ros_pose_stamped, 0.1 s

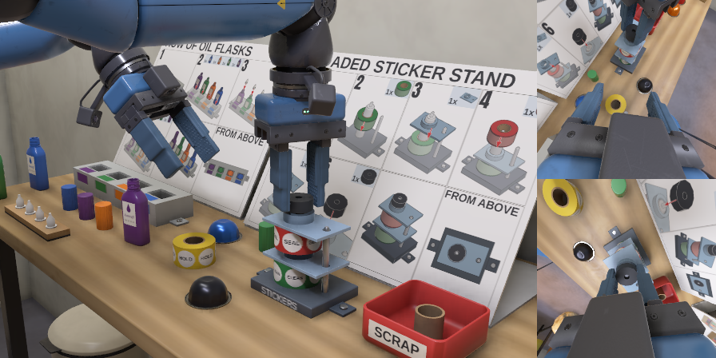R 603 -34 122, 0 0 -100, 100 4 0, 34. L 497 78 152, 45 -49 -74, -73 -68 0, 74. Camera 332 -673 357, 33 90 -29, 94 -34 0
right_pose: {position: {x: 0.6031, y: -0.0339, z: 0.1222}, orientation: {x: 0.693, y: 0.721, z: -0.001, w: 0.001}}
right_gripper: {position: 0.0342}
left_pose: {position: {x: 0.4967, y: 0.0781, z: 0.1521}, orientation: {x: 0.856, y: -0.373, z: 0.327, w: 0.145}}
left_gripper: {position: 0.0744}

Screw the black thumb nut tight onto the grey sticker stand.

right_pose: {position: {x: 0.6034, y: -0.0334, z: 0.1228}, orientation: {x: 0.852, y: 0.524, z: 0.001, w: 0.000}}
right_gripper: {position: 0.0284}
left_pose: {position: {x: 0.4967, y: 0.0786, z: 0.1521}, orientation: {x: 0.856, y: -0.373, z: 0.327, w: 0.145}}
